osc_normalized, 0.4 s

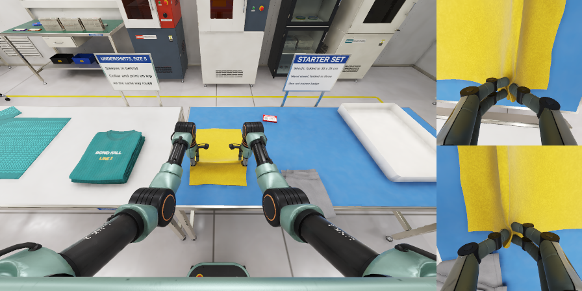R 612 -125 78, 5 6 -100, 100 1 5, 1, tips 0 -8 143, 12 11 146, -12 9 145. L 611 119 79, 5 -5 -100, -100 -1 -5, 0, tips 0 8 143, 12 -8 144, -12 -9 145. Base. Head 0 50. Camera 132 0 781, 64 0 -77, 0 -100 0

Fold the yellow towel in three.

[0.024, 0.000, 0.294, 0.005, -0.070, -0.001, 1.00, 0.000, 0.000, 0.000, 0.000, -0.009, -0.008, 0.000, 0.000, 0.000, 0.032, 0.003, 0.291, -0.020, -0.061, -0.002, 1.00, 0.000, -0.011, -0.004, 0.000, 0.000, 0.000, 0.000, 0.000, 0.000, 0.000, 0.000, 0.000, 0.000, 0.000]
